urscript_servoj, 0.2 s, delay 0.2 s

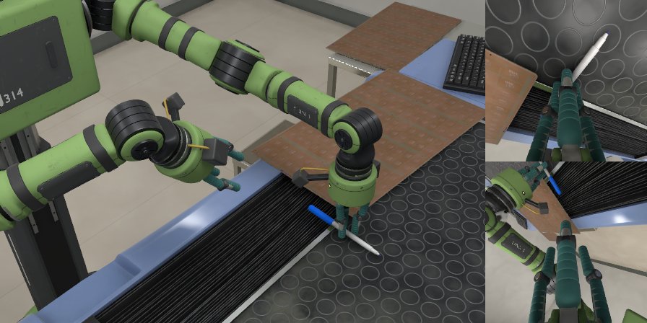R joints 79 17 -69 86 -85 67 -111, 503 113 209, 2 68 -73, -8 -73 -68, 44. L joints 68 21 -48 35 -129 91 -117, 624 298 16, 0 0 -100, 84 -54 0, 15. Torso joints 768. Camera 1031 -379 814, -55 55 -63, 73 69 -4
servoj([1.3783, 0.2993, -1.2103, 1.5055, -1.4830, 1.1609, -1.9361]) # right
rq_move(144) # right
servoj([1.1838, 0.3738, -0.8365, 0.6143, -2.2489, 1.5808, -2.0427]) # left
rq_move(217) # left
set_torso([0.768])

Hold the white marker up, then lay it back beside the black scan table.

servoj([1.3733, 0.2888, -1.2163, 1.4981, -1.4906, 1.1530, -1.9360]) # right
rq_move(146) # right
servoj([1.1869, 0.3795, -0.8329, 0.6257, -2.2437, 1.5900, -2.0392]) # left
rq_move(254) # left
